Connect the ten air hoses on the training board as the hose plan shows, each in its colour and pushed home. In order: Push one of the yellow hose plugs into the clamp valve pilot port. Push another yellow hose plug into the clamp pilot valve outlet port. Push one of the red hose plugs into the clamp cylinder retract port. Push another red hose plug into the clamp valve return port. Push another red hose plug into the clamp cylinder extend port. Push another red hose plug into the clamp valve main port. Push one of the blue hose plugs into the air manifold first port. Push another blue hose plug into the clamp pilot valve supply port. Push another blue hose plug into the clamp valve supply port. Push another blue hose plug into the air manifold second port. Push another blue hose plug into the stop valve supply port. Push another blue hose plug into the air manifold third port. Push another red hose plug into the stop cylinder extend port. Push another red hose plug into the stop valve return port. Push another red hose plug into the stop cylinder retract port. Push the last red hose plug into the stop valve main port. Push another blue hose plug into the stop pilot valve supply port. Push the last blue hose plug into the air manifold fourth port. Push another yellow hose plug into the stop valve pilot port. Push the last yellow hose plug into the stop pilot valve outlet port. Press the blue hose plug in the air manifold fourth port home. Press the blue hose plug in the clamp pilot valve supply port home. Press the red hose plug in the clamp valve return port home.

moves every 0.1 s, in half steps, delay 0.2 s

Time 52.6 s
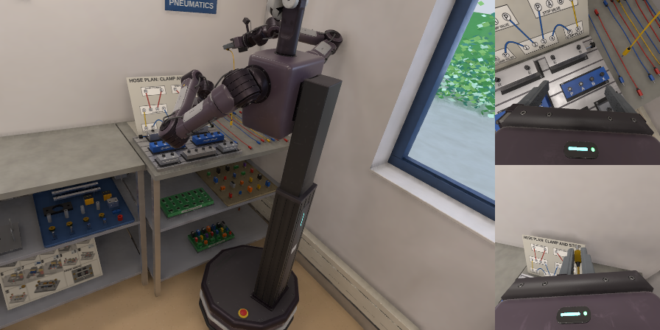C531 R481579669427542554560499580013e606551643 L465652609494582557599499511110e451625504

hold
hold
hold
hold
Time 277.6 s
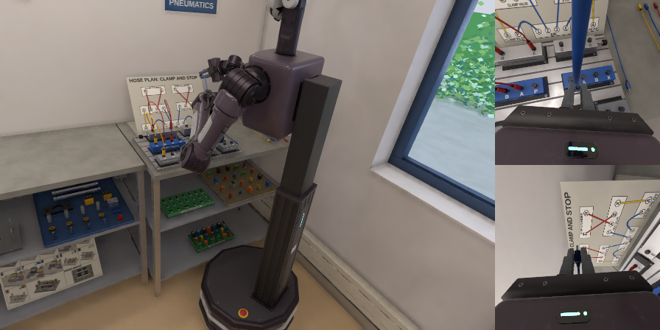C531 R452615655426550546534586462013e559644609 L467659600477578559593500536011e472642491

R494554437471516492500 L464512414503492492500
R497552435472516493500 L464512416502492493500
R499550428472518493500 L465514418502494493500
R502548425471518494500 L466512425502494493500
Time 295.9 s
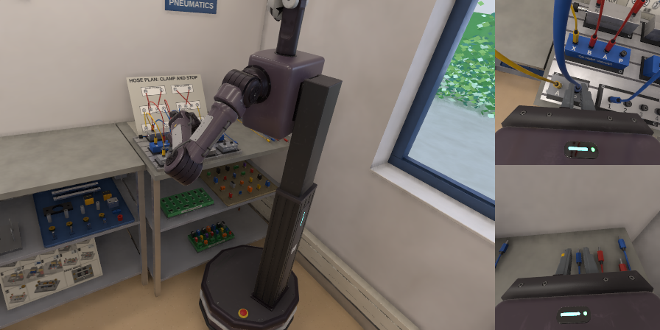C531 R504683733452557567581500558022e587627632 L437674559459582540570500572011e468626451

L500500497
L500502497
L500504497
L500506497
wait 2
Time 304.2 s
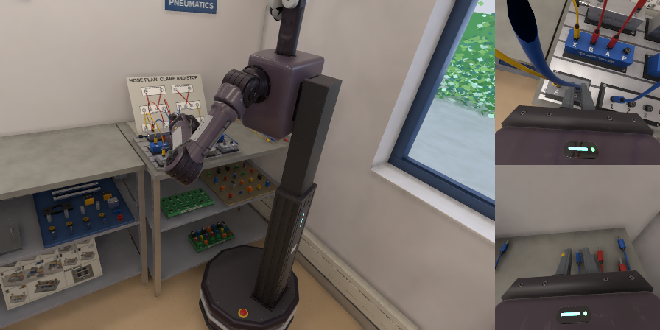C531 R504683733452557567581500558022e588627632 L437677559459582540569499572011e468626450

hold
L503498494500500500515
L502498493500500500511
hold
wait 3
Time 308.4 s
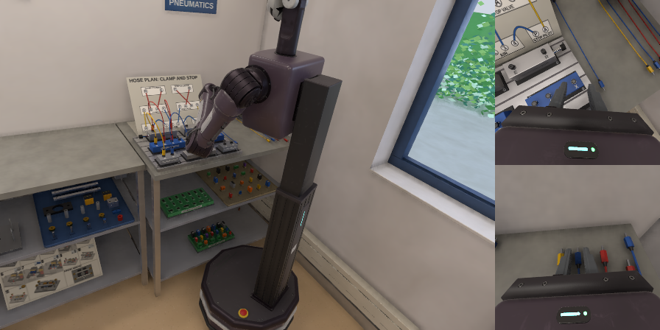C531 R502690736453557567581499558022e581628634 L487661621499582557600500502040e472638513

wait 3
R502498496
R502502496
R500504494
R500502494
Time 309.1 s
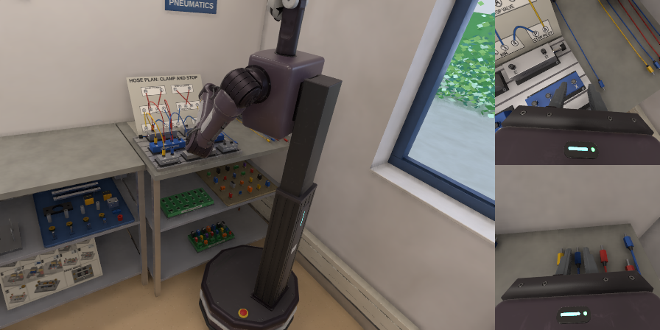C531 R503690736453557567581499558022e582628633 L487661621499582557600500502040e472638513

R502502496
R502502496
R500502494
hold
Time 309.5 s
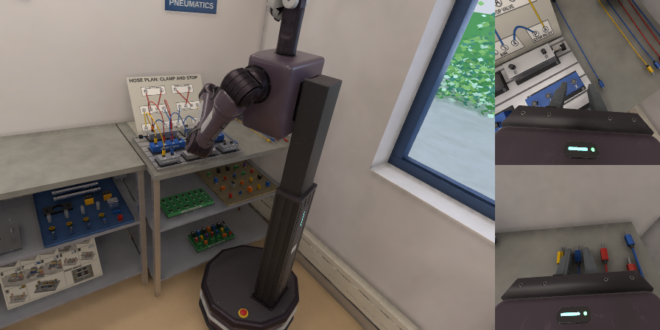C531 R503691736453557567581499558022e581628633 L487661621499582557600500502040e472638513

R500500497
R500502497
R502504496500500500495
R500498497
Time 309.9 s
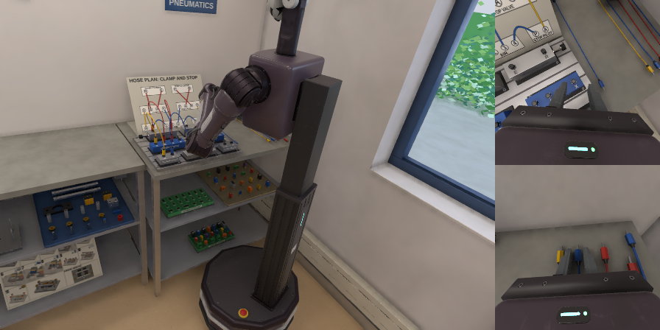C531 R503692736453557567581499558022e581629633 L487661621499582557600500502040e472638513

hold
R500498497500500500505
hold
hold
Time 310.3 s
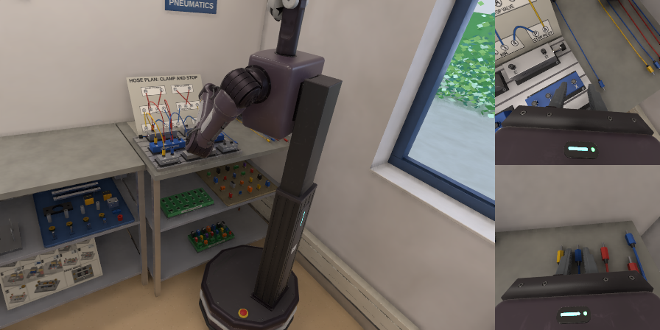C531 R503692736453557567581499558016e581629633 L487661621499582557600500502040e472638513

hold
R499498496500500500484
hold
hold
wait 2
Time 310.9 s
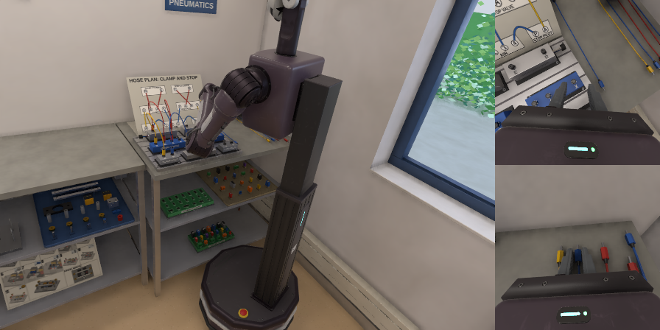C531 R503692735453557567582499558016e581629633 L487661621499582557600500502040e472638513

hold
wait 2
R501478499
R504458499
R504442499
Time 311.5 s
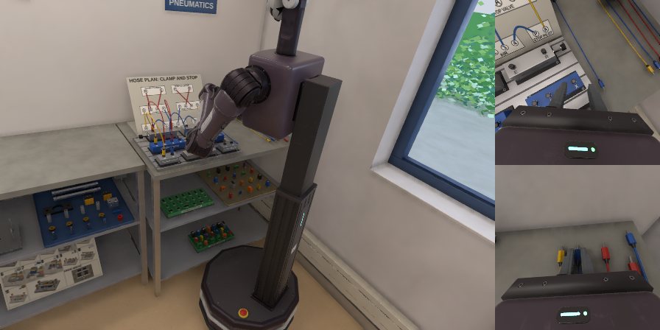C531 R502691735453557567581499558013e581629633 L487661621499582557600500502040e472638513

R504434496
R505426493500500503500
R506424492498500507500e524488502
R509422492497498508500
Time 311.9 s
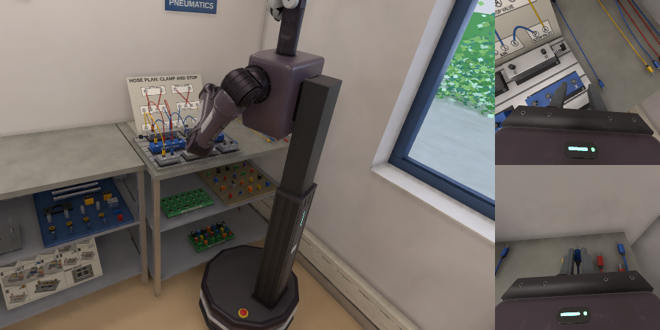C531 R503679735453557567582500558013e587626634 L487661621499582557600500502040e472638513

R510418491495498510500
R509412486497500511500e521486502
R508412482497500511500
R506410483495500513500
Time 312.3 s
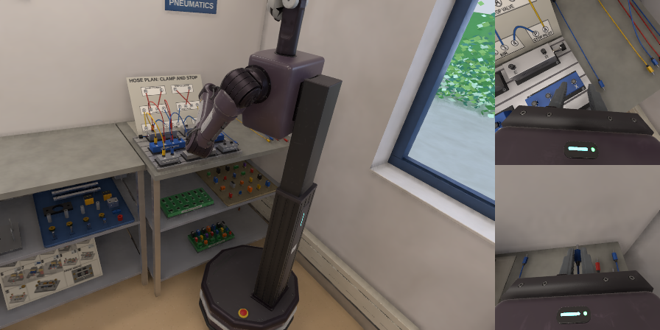C531 R505661734448555565581507558013e594622635 L487661621499582557600500502040e472638513

R506412486495500513500
R508416488497498514500e506494503
R509420486497498514500
R509426483495500513500
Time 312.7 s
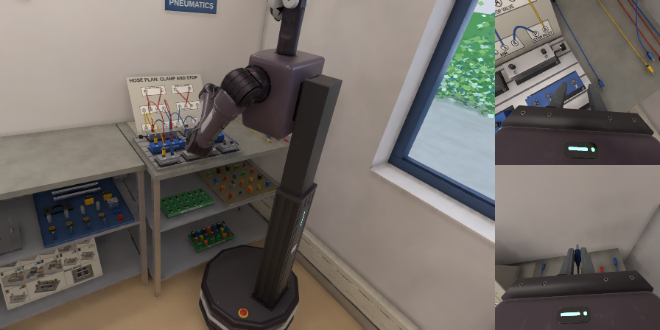C531 R506642731443552564580516558013e599619634 L487661621499582557600500502040e472638513

R509430483497500511500
R509438483497498511500
R509444486497498511500
R509448489495498510500e494498505
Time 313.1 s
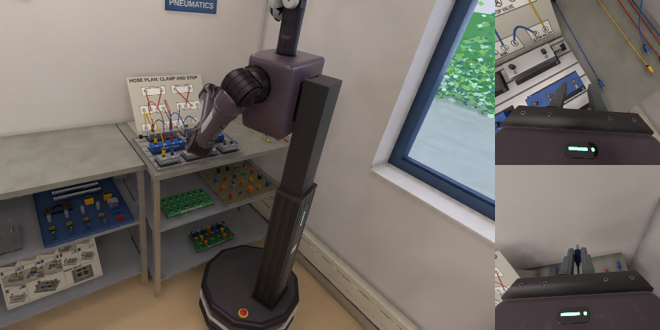C531 R508627728438548562578525558013e601618634 L487661621499582557600500502040e472638513

R509448489495498510500
R508446488497498511500
R508446488497498511500
R508448488498500510500
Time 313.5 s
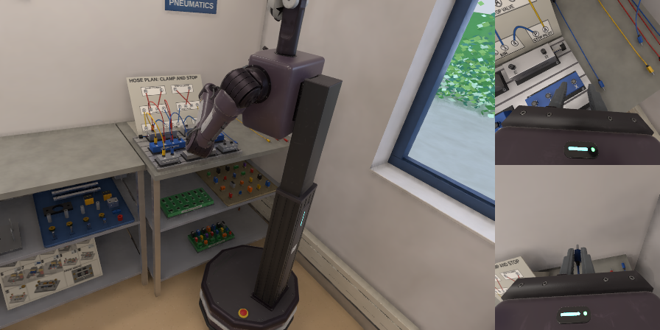C531 R510615726433545560574533558013e600618635 L487661621499582557600500502040e472638513

R506452489498500510500
R505456490497498511500
R506460492497498511500
R506466492497498508500
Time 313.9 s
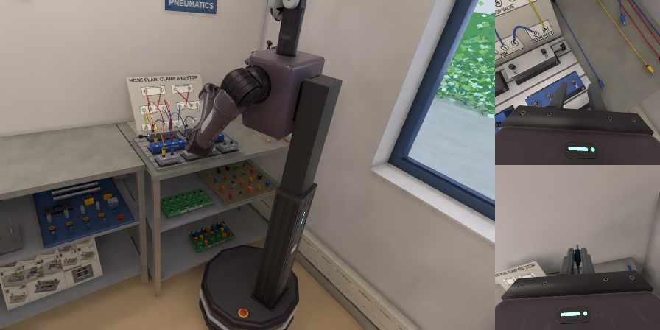C531 R511605724430540558571541557013e600616636 L487661621499582557600500502040e472638513

R503468492498498507500
R503474494498500507500
R503480494498500507500
R502488493
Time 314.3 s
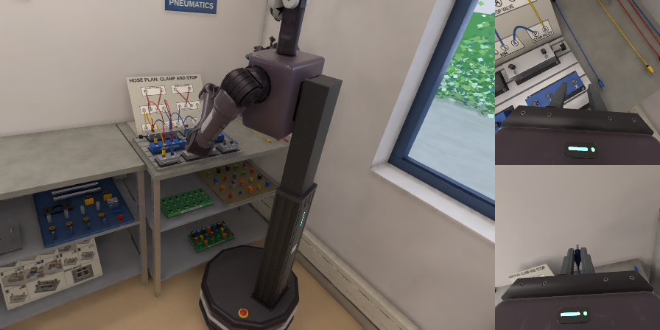C531 R512598723426537557567546557013e600615637 L487661621499582557600500502040e472638513

hold
hold
hold
hold
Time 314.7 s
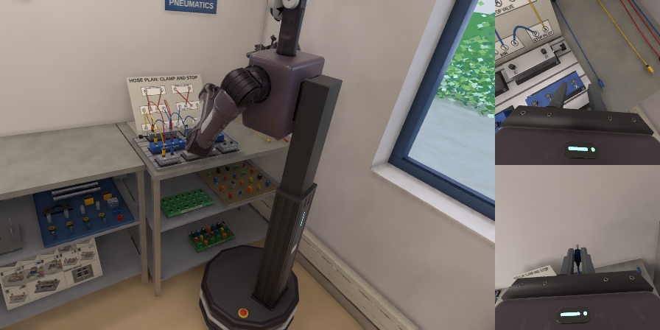C531 R512596723425536556566548557013e600615637 L487661621499582557600500502040e472638513

hold
hold
hold
hold
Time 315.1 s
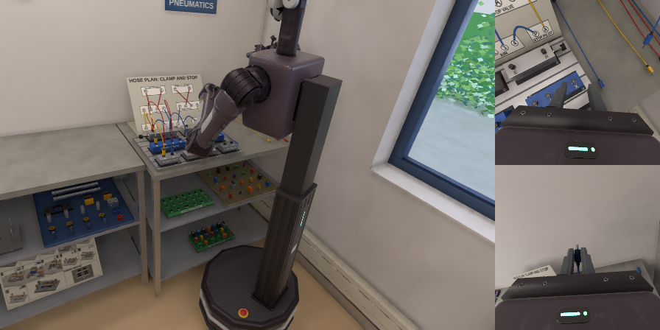C531 R512596723425536556566548557013e600615637 L487661621499582557600500502040e472638513

hold
hold
hold
hold
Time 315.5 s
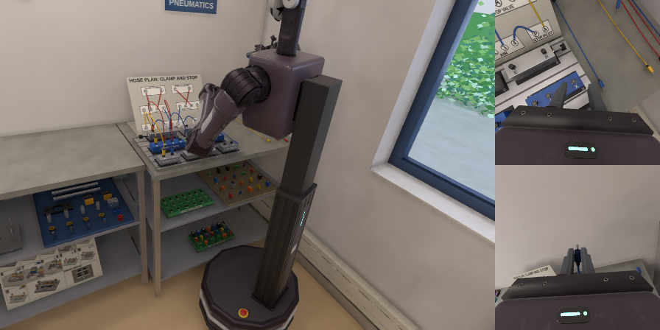C531 R512596723425536556566548557013e600615637 L487661621499582557600500502040e472638513

hold
hold
hold
hold
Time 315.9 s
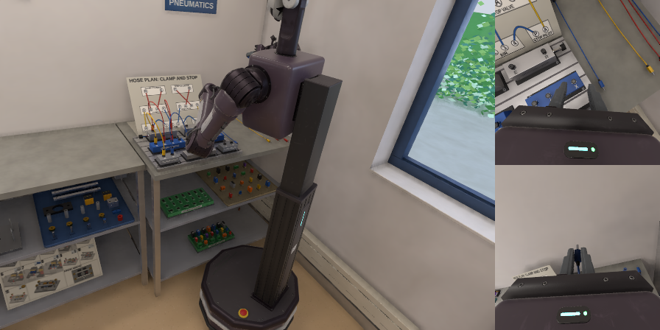C531 R512596723425536556566548557013e600615637 L487661621499582557600500502040e472638513

hold
hold
hold
hold
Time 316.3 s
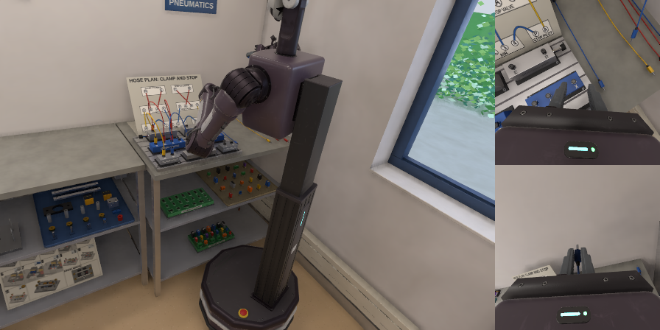C531 R512596723425536556566548557013e600615637 L487661621499582557600500502040e472638513

hold
hold
hold
hold
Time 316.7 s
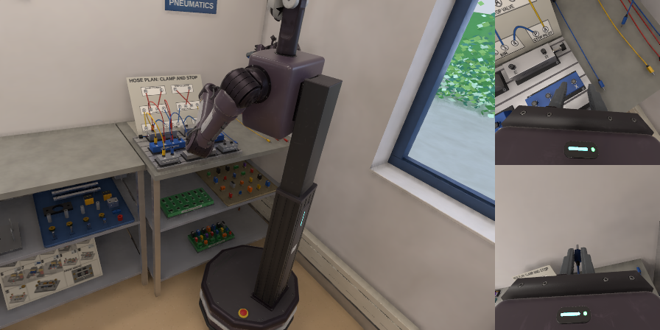C531 R512596723425536556566548557013e600615637 L487661621499582557600500502040e472638513

hold
hold
hold
hold
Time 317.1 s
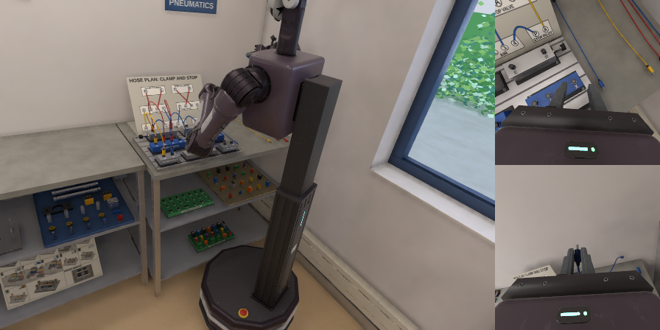C531 R512596723425536556566548557013e600615637 L487661621499582557600500502040e472638513

hold
hold
hold
hold
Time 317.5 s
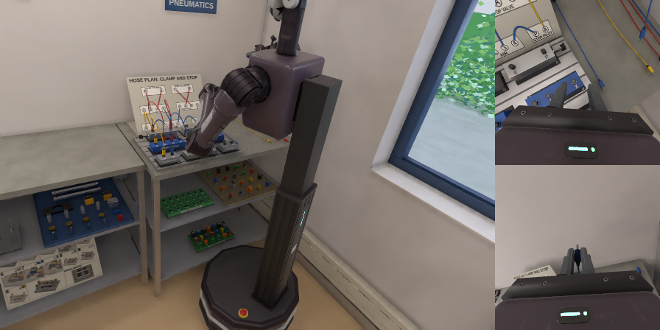C531 R512596723425536556566548557013e600615637 L487661621499582557600500502040e472638513

hold
hold
hold
hold
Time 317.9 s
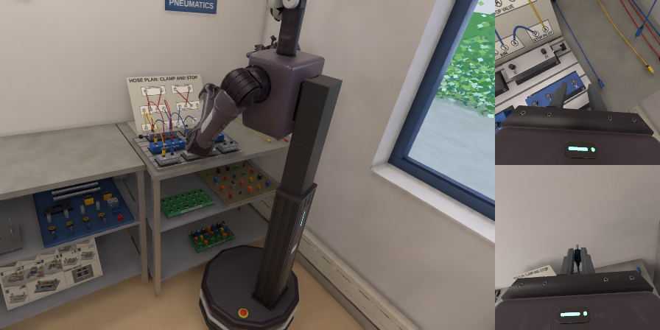C531 R512596723425536556566548557013e600615637 L487661621499582557600500502040e472638513

hold
hold
hold
hold
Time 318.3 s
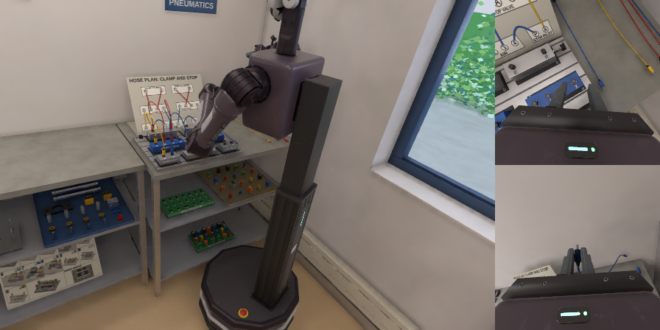C531 R512596723425536556566548557013e600615637 L487661621499582557600500502040e472638513

hold
hold
hold
hold
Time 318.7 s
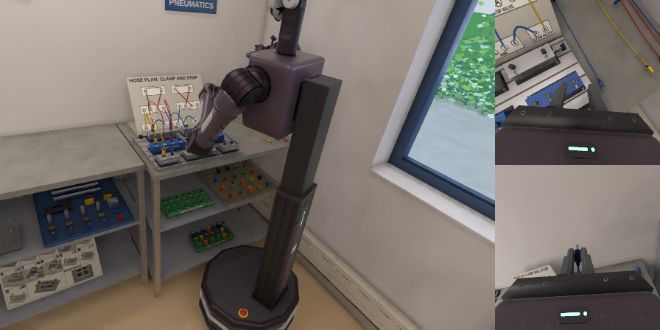C531 R512596723425536556566548557013e600615637 L487661621499582557600500502040e472638513

hold
hold
hold
hold
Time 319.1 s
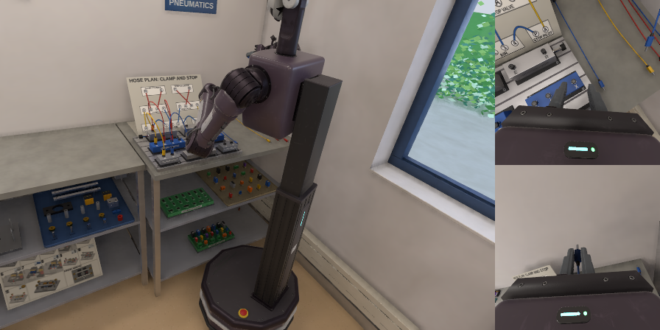C531 R512596723425536556566548557013e600615637 L487661621499582557600500502040e472638513

hold
hold
hold
hold
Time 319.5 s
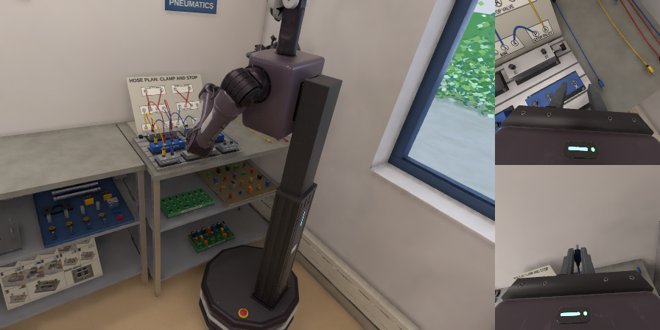C531 R512596723425536556566548557013e600615637 L487661621499582557600500502040e472638513

hold
hold
hold
hold
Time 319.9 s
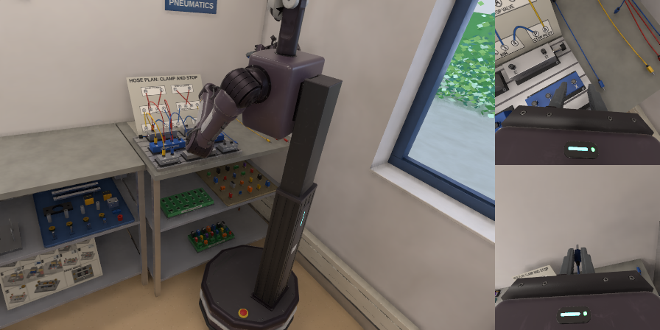C531 R512596723425536556566548557013e600615637 L487661621499582557600500502040e472638513

hold
hold
hold
hold
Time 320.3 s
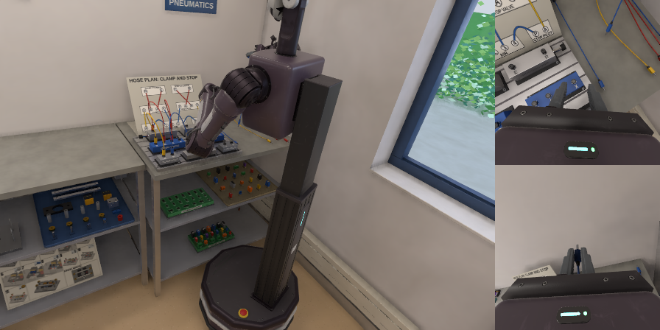C531 R512596723425536556566548557013e600615637 L487661621499582557600500502040e472638513

hold
hold
hold
hold
